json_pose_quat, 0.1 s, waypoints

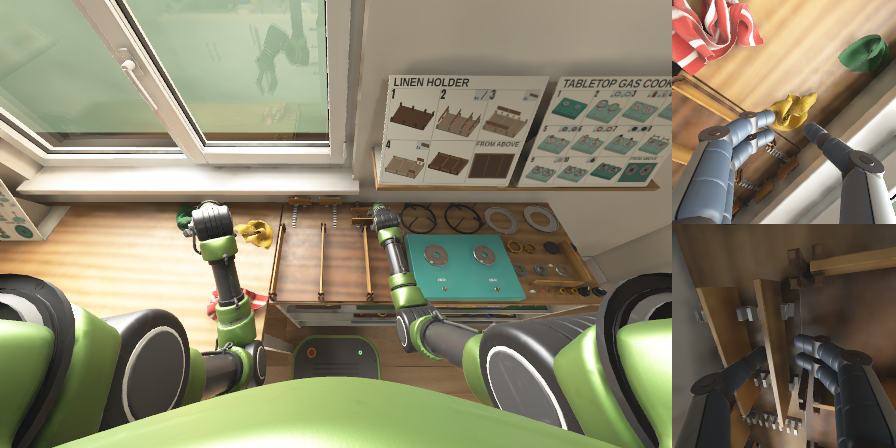R 643 -175 825, 27 0 -96, -96 1 -27, 27, tips 0 -24 146, 12 20 146, -12 20 147. L 475 363 1042, 20 16 -97, 75 61 26, 32, tips 0 31 146, 12 -18 147, -12 -18 146. Base. Head 0 58. Camera 102 0 1678, 53 0 -85, 0 -100 0
{"right": {"position": [0.643, -0.175, 0.825], "rotation": [0.096, -0.697, 0.704, -0.098], "gripper": 0.027, "thumb": [0.000, -0.024, 0.146], "index": [0.012, 0.020, 0.146], "middle": [-0.012, 0.020, 0.147]}, "left": {"position": [0.475, 0.363, 1.042], "rotation": [0.056, 0.426, 0.895, 0.119], "gripper": 0.032, "thumb": [0.000, 0.031, 0.146], "index": [0.012, -0.018, 0.147], "middle": [-0.012, -0.018, 0.146]}, "base": [0.000, 0.000, 0.000], "head": [-0.001, 1.013]}

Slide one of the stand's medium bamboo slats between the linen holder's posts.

{"right": {"rotation": [0.098, -0.697, 0.704, -0.099], "gripper": 0.005, "thumb": [0.000, -0.012, 0.146], "index": [0.012, 0.005, 0.143], "middle": [-0.012, 0.006, 0.143]}, "left": {"position": [0.475, 0.364, 1.042], "rotation": [0.056, 0.425, 0.896, 0.118], "index": [0.012, -0.019, 0.147], "middle": [-0.012, -0.018, 0.147]}, "head": [0.002, 1.013]}
